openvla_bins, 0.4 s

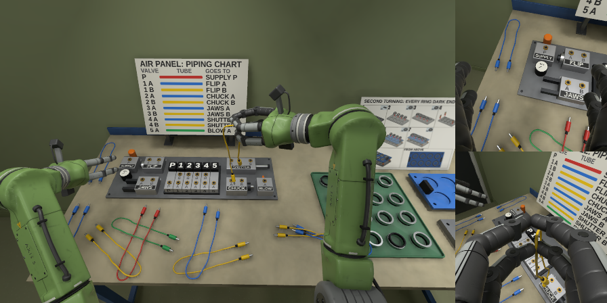R 25 -65 543, -76 -12 64, 57 -59 57, 0, tips 19 -6 147, 18 7 147, -18 11 149, -18 -2 144. L -419 49 663, -15 -9 98, 98 -14 14, 126, tips 18 74 147, 18 -74 147, -18 -74 147, -18 74 147. Base. Head 0 46. Camera 739, 0 -70 -72

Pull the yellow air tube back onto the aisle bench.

119 135 132 131 104 110 0 128 128 128 128 128 128 128 128 128 128 128 128 128 128 128 128 128 128 255 128 128 128 128 128 128 128 128 128 128 128 128 128 128 128 128 128
